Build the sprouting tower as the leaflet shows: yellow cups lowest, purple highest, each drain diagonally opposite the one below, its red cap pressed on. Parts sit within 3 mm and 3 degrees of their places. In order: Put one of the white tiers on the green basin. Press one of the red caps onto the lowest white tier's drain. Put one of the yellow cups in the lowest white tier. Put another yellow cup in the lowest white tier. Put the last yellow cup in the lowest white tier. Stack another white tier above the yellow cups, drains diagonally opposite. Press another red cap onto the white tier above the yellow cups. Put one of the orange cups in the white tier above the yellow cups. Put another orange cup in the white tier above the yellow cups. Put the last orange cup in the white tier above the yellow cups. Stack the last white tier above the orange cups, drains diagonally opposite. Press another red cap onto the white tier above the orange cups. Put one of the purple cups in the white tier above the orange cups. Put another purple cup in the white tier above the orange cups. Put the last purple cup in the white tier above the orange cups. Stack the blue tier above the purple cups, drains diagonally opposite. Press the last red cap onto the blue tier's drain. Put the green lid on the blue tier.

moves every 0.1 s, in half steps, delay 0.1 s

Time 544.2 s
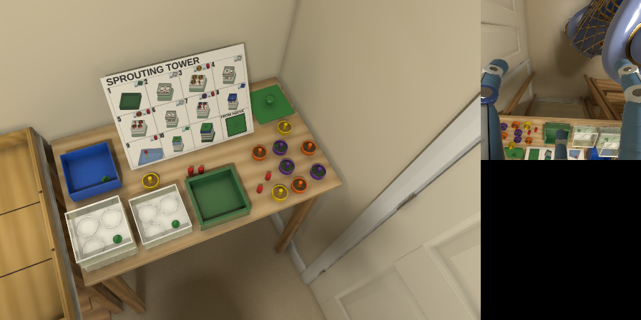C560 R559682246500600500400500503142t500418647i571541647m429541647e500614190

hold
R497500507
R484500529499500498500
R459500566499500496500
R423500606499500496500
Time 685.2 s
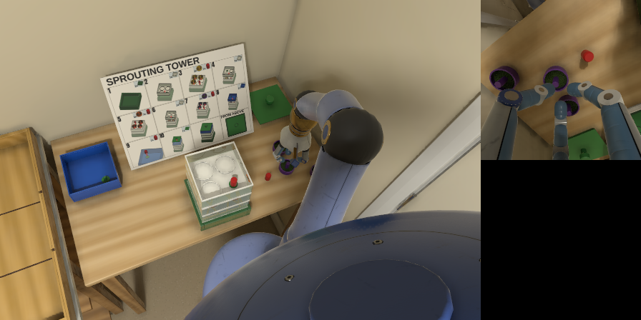C560 R559742391499600499421500561020t500482646i516509646m484509646e558623333

R505514504
hold
hold
hold
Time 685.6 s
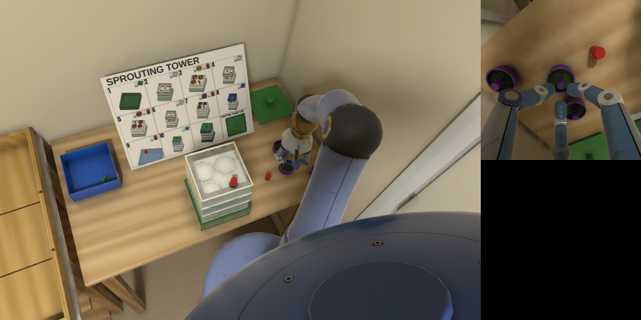C560 R561746393500600500421500561020t500482646i516509646m484509646e559625335

hold
R497508500t500497500i502501500m498501500
R497518500
R500526500
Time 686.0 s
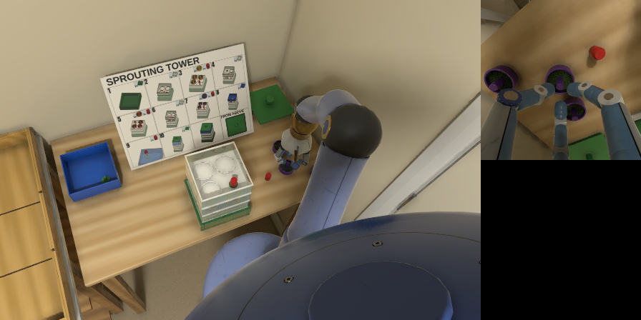C560 R560747393500600500421500561022t500481646i516509646m483509646e559625336

R500528500
R499520498
R499512498
hold
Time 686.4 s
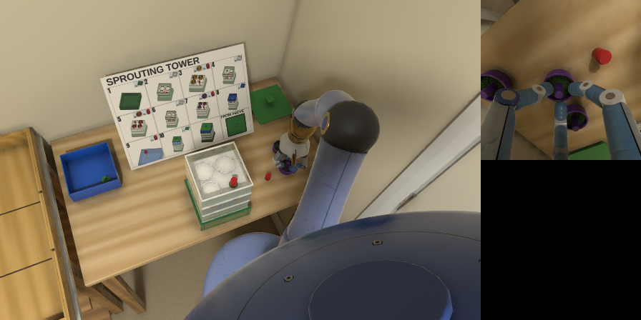C560 R560752393500600500421500561025t500479646i518510646m482510646e560627339

hold
hold
Rt500504500i496498500m504498500
hold
Rm504498500
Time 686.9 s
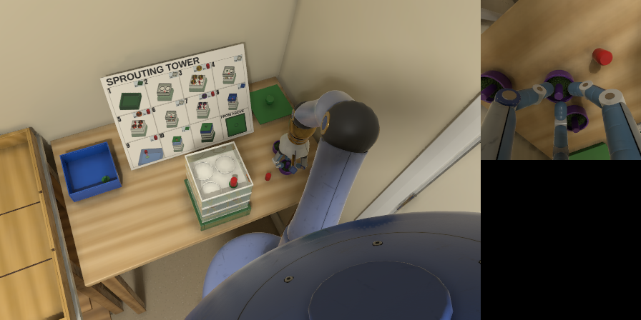C560 R560752393500600500421500561022t500481646i516509646m484509646e560627339

Rt500504500i496498500m504498500
Rt500504500i496498500m504498500
Rt500504500i496498500m504498500
Rt500504500i496498500m504498500
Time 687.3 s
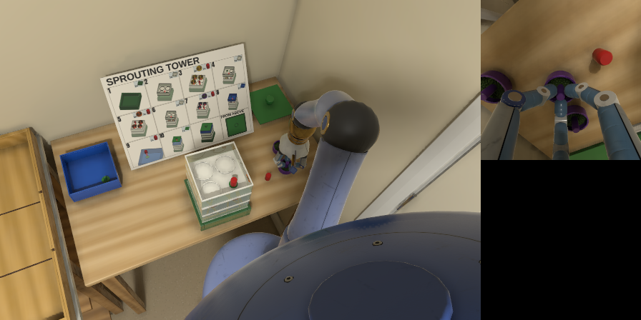C560 R560752393500600500421500561011t500486646i511507647m489507647e560627339

Rt500502500i498499500m504497500
Rt500501499i497498498m503498498
Rt500504497i493496495m507496495
R500494500t500508496i489493493m510494493
R496480498500502500500i490494494
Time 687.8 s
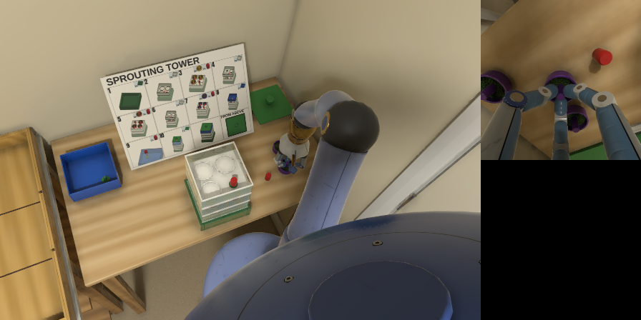C560 R560752393500600500421500561009t500487646i510506646m490506646e560627339

R485456493
R469430488500504500500
R453410482500508500500
R437400476500510500500
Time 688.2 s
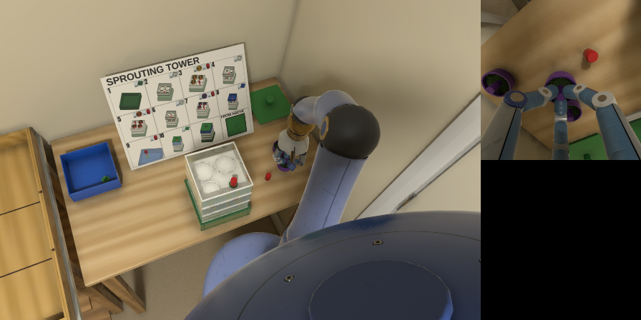C560 R556741391500600501422500563007t500488646i510506646m490505646e555621329

R430398471498510501500
R427398471498510501500
R429398472498510501500
R429398472498510501500
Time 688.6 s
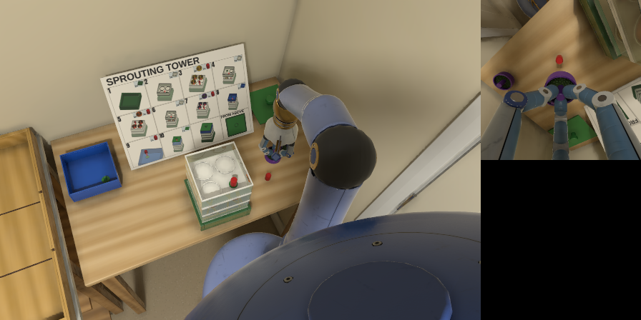C560 R542720385500600501427500569007t500488646i510506646m490505646e548615313

R425400467498512501500
R420408466498512501500
R414430466498512501500
R408458465498514501500
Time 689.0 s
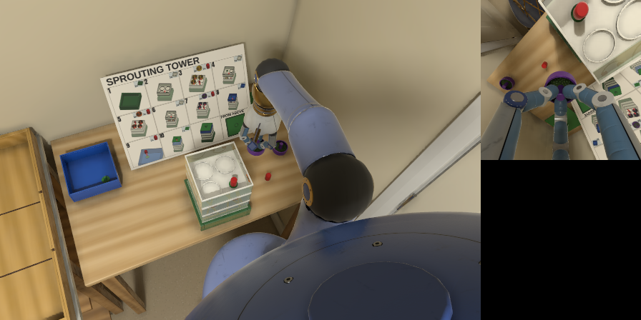C560 R526700379500600501433499575007t500488646i510506646m490505646e544614301

R418492468498512501500
R443526479498508501500
R467550489
R488562497498502501500
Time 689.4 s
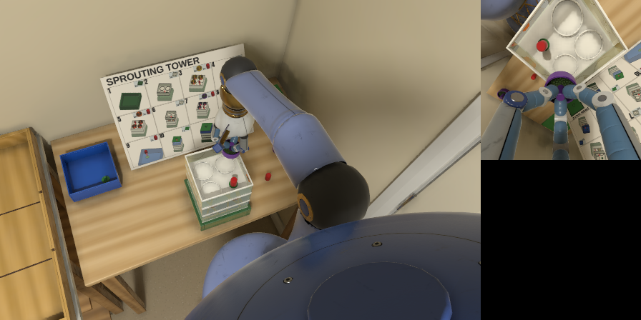C560 R512699373501600501439500579007t500488646i510506646m490505646e543614301

R497554500
R500538500
R500520500
hold
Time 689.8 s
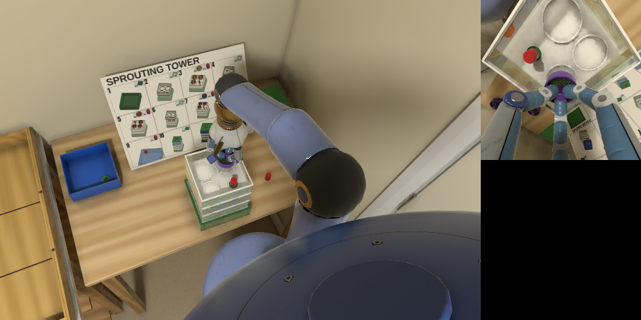C560 R510711373501600500440500580007t500488646i510506646m490505646e543614306

R500502500
hold
hold
R500504500
R499510498
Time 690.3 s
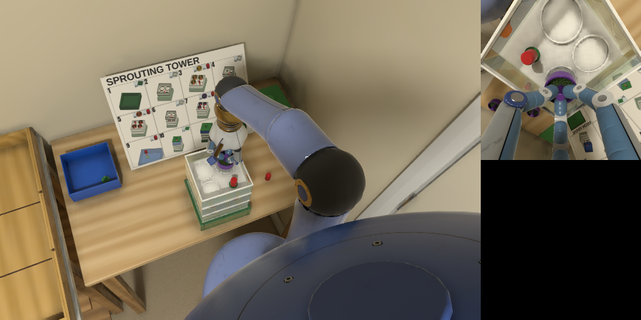C560 R510711373500600500440500580007t500488646i510506646m490505646e543614307

R499514498t500508496i491495495m509495495
R500516500
R500512500
R500508500
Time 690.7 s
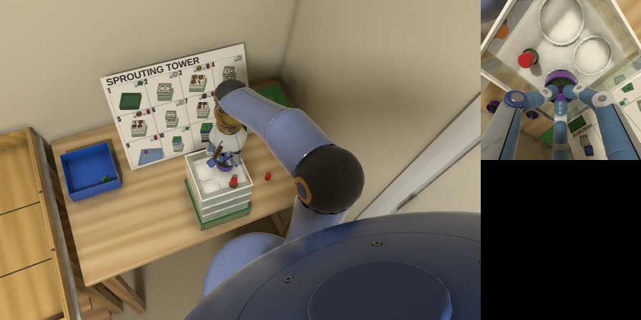C560 R510714373500600500440500580007t500488646i510506646m490505646e543615308

R500504500
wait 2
Rt500504498i495497498m505497498
Rt500501500i499500500m501500500
Rt500499500i501500500m499500500
Rt500498500i501501500m499501500
Rt500498499i502501499m498501499
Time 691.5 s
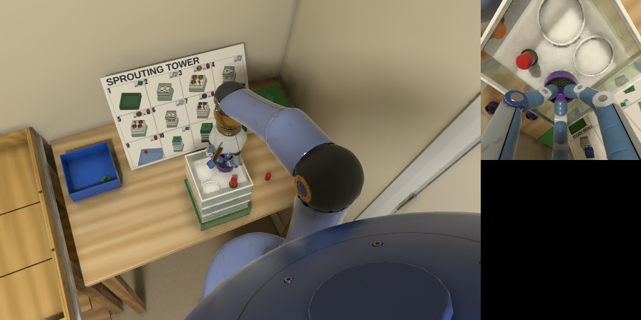C560 R510715373500600500440500580010t500486646i512507646m489506646e543615308

Rt500497500i502501500m498501500
Ri502501500m498501500
Ri502501500m497502500
R500492500t500499500i502501500m497502500
R500478500t500499500
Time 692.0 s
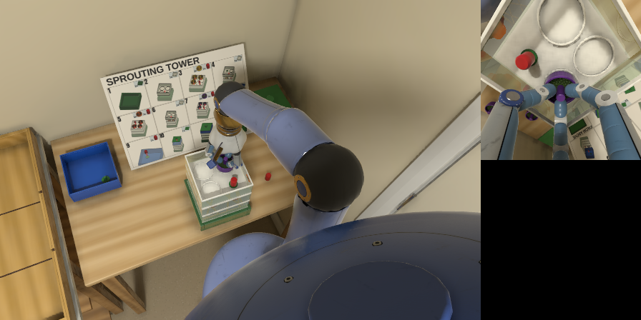C560 R510715373500600500440500580016t500484646i514508646m486508646e543615308

R506462505m499501501
R516446513500502500500t500499501i501501501
R535452529500504500500
R558476550500508500500
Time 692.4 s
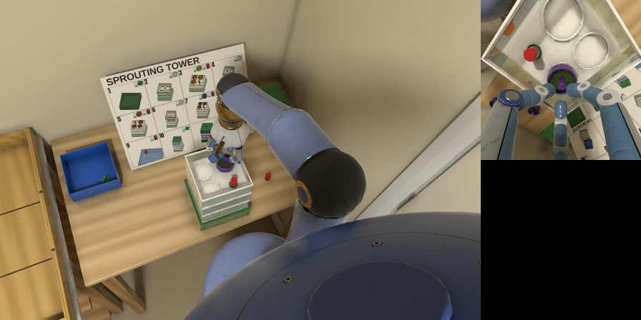C560 R512706374500600500440500580019t500483646i515509646m485509647e543614305

R572508564500510500500
R578538567500510500500
R578560565500510500500
R577576563500510500500
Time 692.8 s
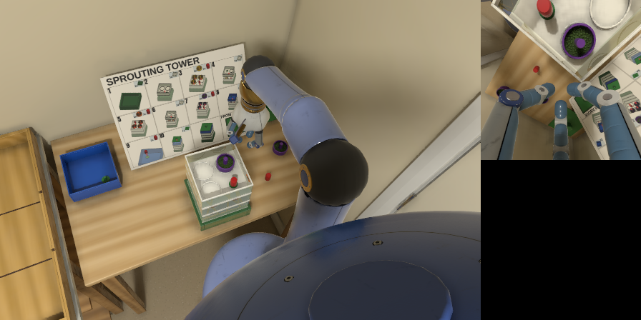C560 R527710387500600500446500584020t500482647i516509647m485509647e546616316

R574584563502510499500e530526580
R573586561502510499500e535532580
R573586561502510499500
R572584559503510498500
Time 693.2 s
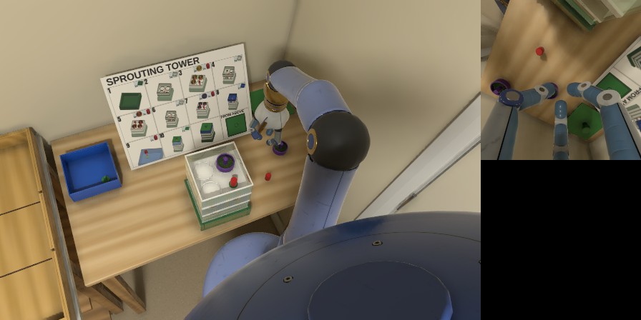C560 R543727400500600499452501588020t500482647i516509647m485509647e553623334

R560576550504508499500
R547566538503506500500
R527548525502504499500
R515532514
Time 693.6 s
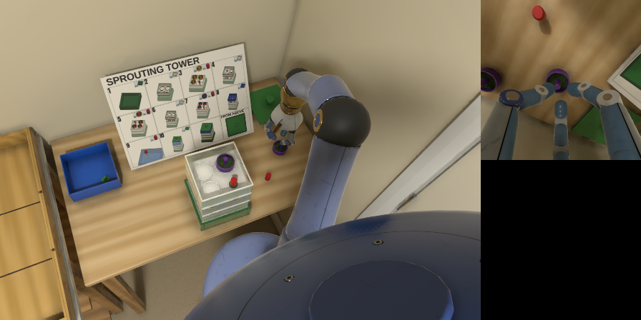C560 R555742410499600499457500590020t500482647i516509647m485509647e558631345

R507518507
hold
hold
hold
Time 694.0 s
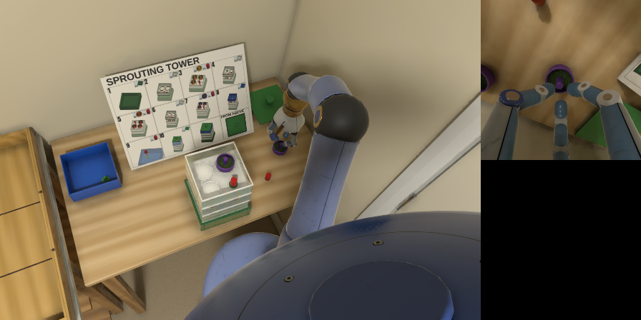C560 R556745411500600500457500590020t500482647i516509647m485509647e558632347

hold
R500510500t500498500i502501500m498501500
R500518500t500497500
R499526498m498501500
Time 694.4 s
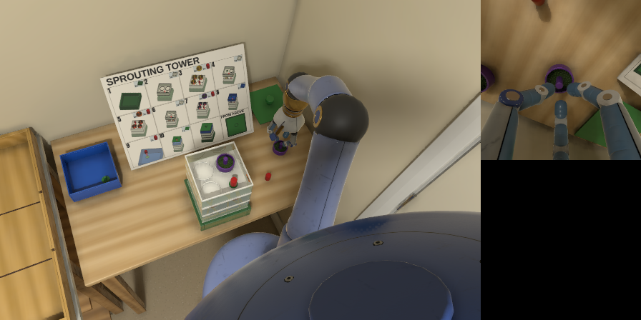C560 R556747411500600500457500590021t500481647i516510647m484509647e558633348

R499528498
R500522500
R500514500
hold
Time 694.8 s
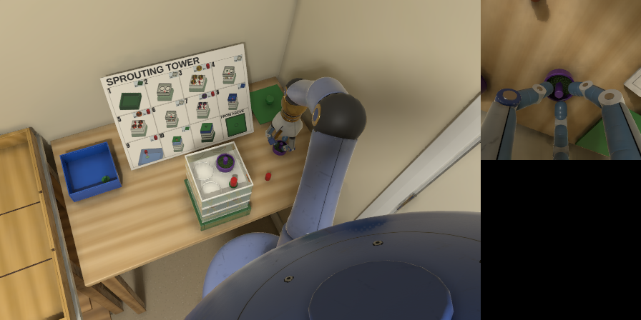C560 R556752411500600500457500590025t500479647i517510647m483510647e559635350

hold
hold
Rt500506500i495497500m505497500
hold
Rt500506500i495497500m505497500
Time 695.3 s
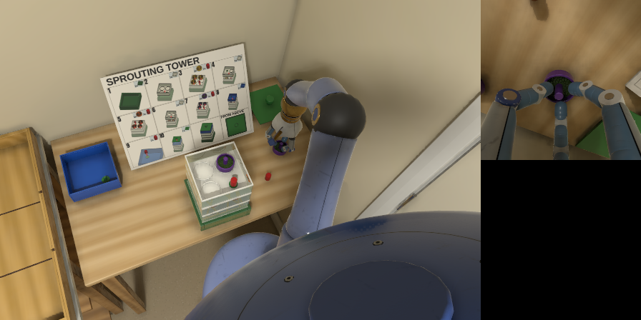C560 R556752411500600500457500590020t500482647i516509647m485509647e559635350

Rt500506500i495497500m505497500
Rt500506500i495497500m505497500
Rt500506499i495497499m505497499
Rt500503498i496498498m503498498
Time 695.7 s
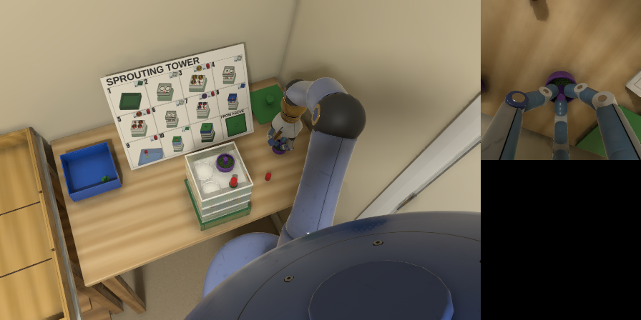C560 R556752411500600500457500590009t500488648i511507648m489506648e559635350

Rt500506496i492495495m507496495
Rt500509495i489493493m511493493
Ri488492493m512493493
hold
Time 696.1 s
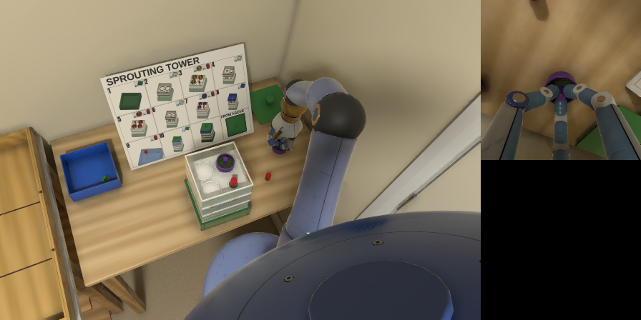C560 R556752411500600500457500590007t500489647i510506647m490506647e559635350

Ri489493493
R499490498
R497474495
R484450487500504500500
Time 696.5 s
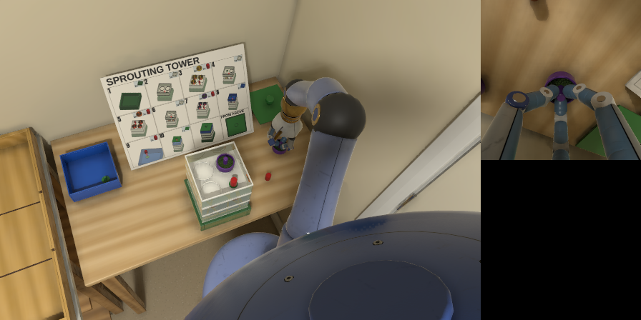C560 R556751411500600500457500590007t500489647i510506647m490506647e559635350

R464422474500506500500
R446402462500508500500
R435396450498510501500
R427394446498510501500
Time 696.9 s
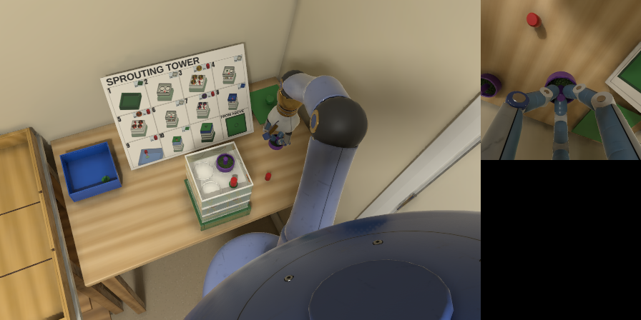C560 R548734405500600501462499592007t500489647i510506647m490506647e552624335

R424394446498510501500
R427396446497510500500
R427394449498512501500
R422402445498512501500
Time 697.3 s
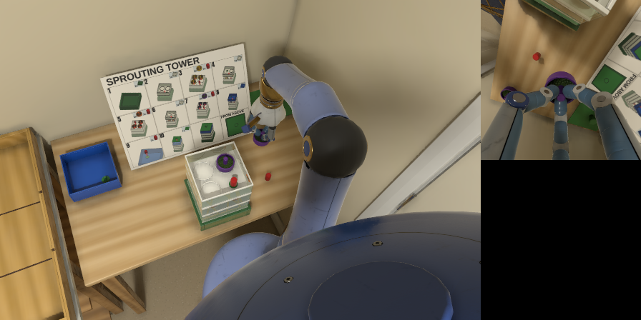C560 R532712394500600501469499595007t500489647i510506647m490505647e546616317

R414422438498512501500
R405452433497514500500
R395478422497516500500
R395502422498514501500
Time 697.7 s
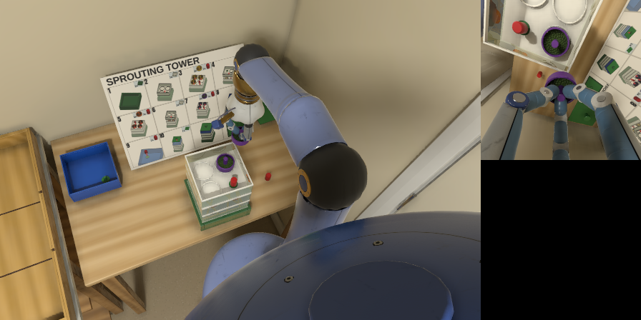C560 R514698381501600501478499598007t500489647i510506647m490505647e543614306

R408518430498512501500
R434536452497510502500
R460558472
R481560487498504501500
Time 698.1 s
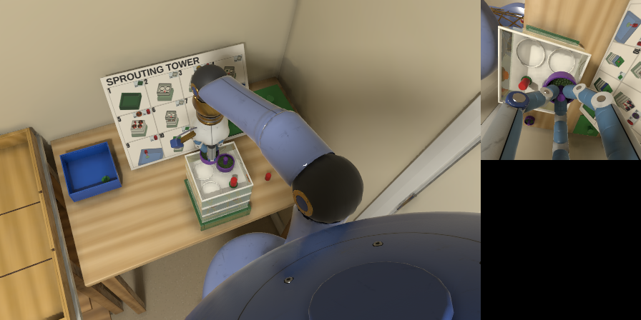C560 R497703368501600500487500599007t500489647i510506647m490505647e541614306

R493544493
R498522497
R500508500
hold
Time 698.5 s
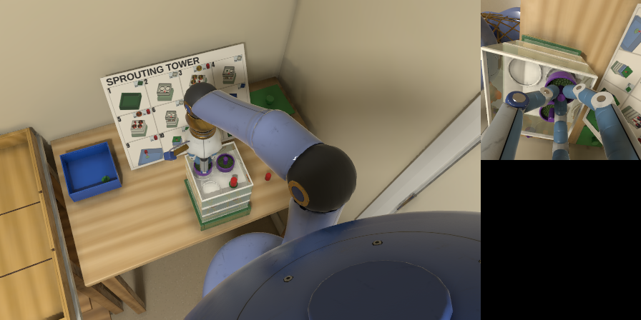C560 R495711367500600500488500599007t500489647i510506647m490505647e540615308

hold
R500506500
R499512498
R499514498
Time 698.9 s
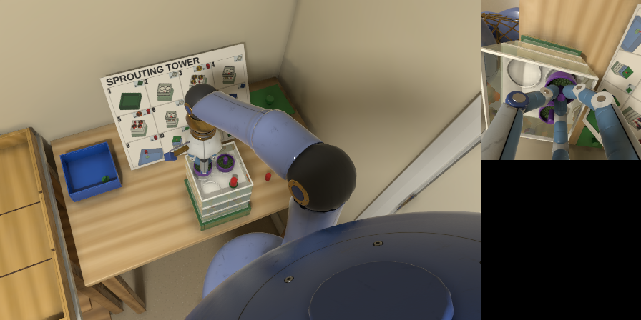C560 R495713367500600500488500599007t500489647i510506647m490505647e540615309

R500514500
R502512499t500509495i490492493m511495494
R500508500
hold
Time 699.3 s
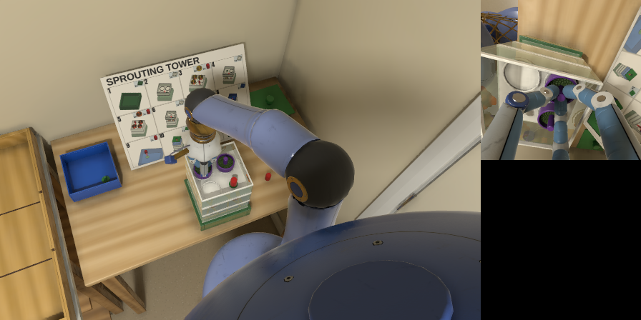C560 R495715367500600500488500599007t500489646i510506647m490506646e540615310

hold
Rt500507497i492494496m508496496
Rt500502499i497498499m503498499
Rt500499500i501500500m499500500
R500502500t500499500i501501500m499501500
Rt500498500i501501500m498501500
Rt500498500i502501500m498501500
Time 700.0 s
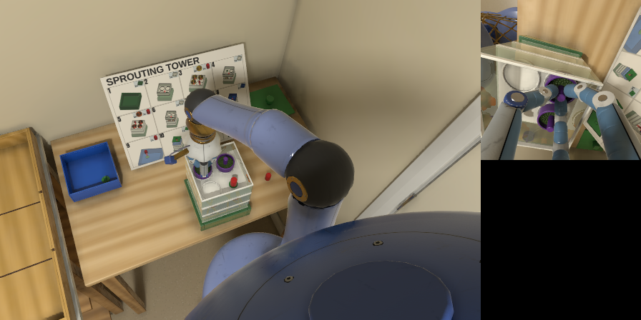C560 R495715367500600500488500599011t500487647i512507647m489507647e540615310

Rt500495500i504502500m496502500
Rt500496500
hold
hold
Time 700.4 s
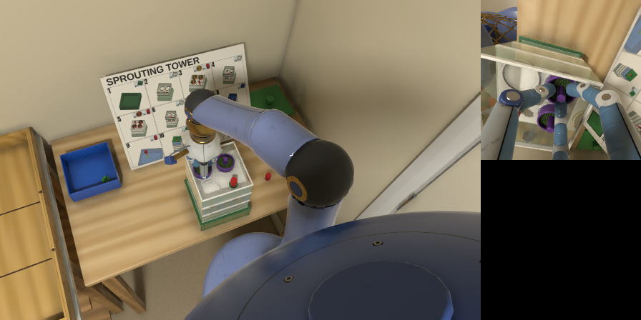C560 R495715367500600500488500599019t500482647i515509647m485508647e540615310

R500496500
R503484500
R506472501500498500500
R521458505500494500500
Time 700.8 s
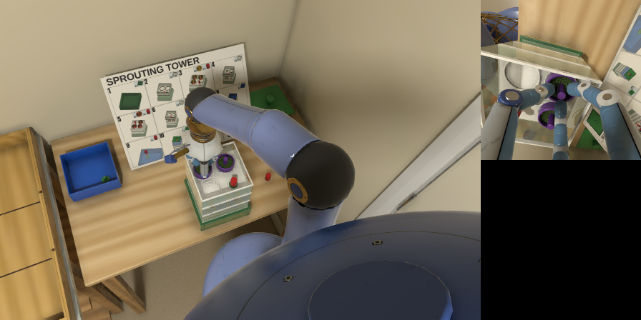C560 R496712367500600500487500599020t500482647i516509647m485509647e540615308

R540454511500490500500
R574466518500482500500
R601484524500476500500
R610494527500472500500
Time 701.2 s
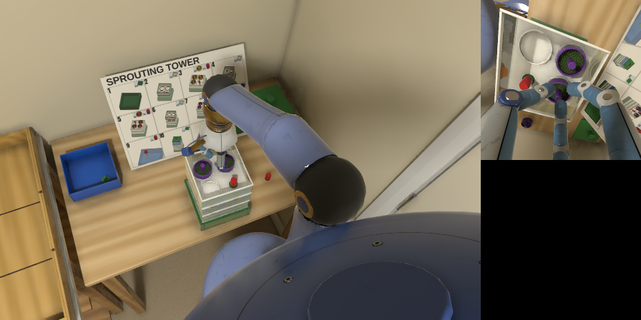C560 R510705370499600500475499597020t500482647i516509647m485509647e543613301

R606500528499472498500
R603516527500474497500
R604534529500474497500
R607552529500472497500
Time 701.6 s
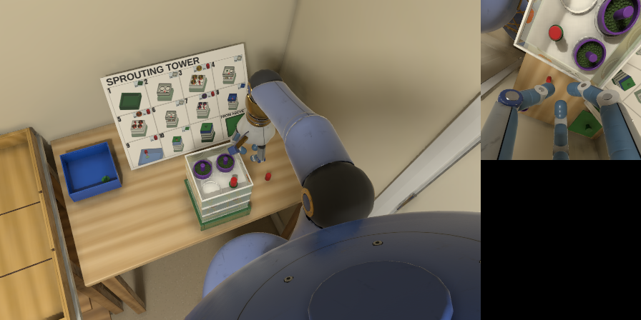C560 R532708376499600500457499590020t500482647i516509647m485509647e545613302

R607564529500472497500
R607568529502474499500
R606566528502474499500
R609568528502472499500e538518567
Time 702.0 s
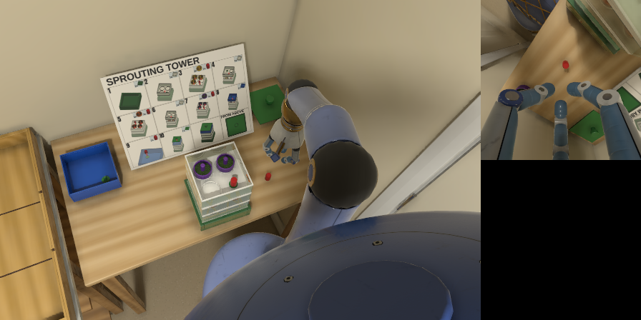C560 R554722381499600500440499580020t500482647i516509647m485509647e549615313

R607570529500472497500
R608570531500474497500
R604568529502474499500
R582560522502478499500
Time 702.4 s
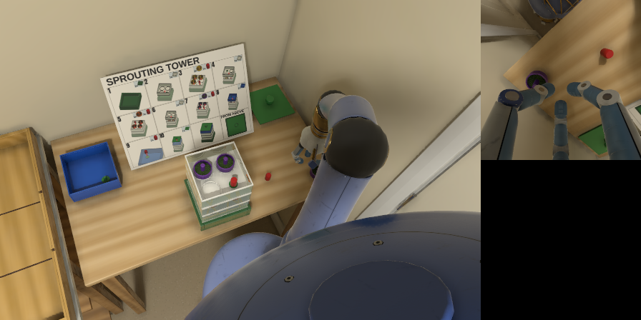C560 R576736387499600499425500566020t500482647i516509647m485509647e560621328

R560550516502484499500
R536538509
R521526505503496498500
R508512501
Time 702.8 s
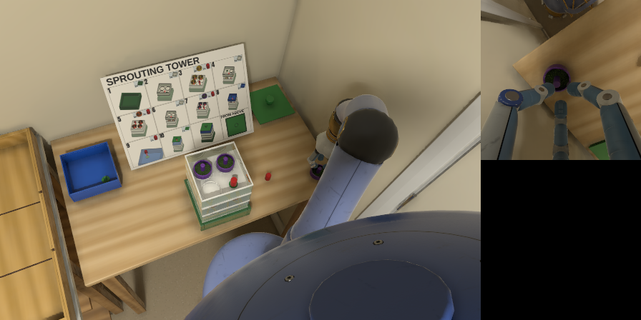C560 R585745389499600500420499560020t500482647i516509647m485509647e566626334

hold
hold
hold
R499510498t500497500i502501500m497502500
R499520498
